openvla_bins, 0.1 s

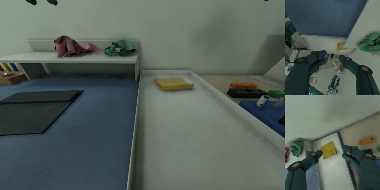R 320 -294 257, -22 43 88, 90 44 1, 50, tips 0 -34 146, 12 33 147, -12 33 146. L -209 -206 191, 64 61 46, -5 -57 82, 30, tips 0 24 146, 12 -23 147, -12 -23 147. Base. Head 0 31. Camera 1056, 0 -85 -52

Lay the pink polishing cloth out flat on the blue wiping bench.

128 128 128 128 128 128 101 128 128 128 128 128 128 128 128 128 128 128 128 128 128 128 61 128 128 128 128 128 128 128 128 128 128 138 128 128 128
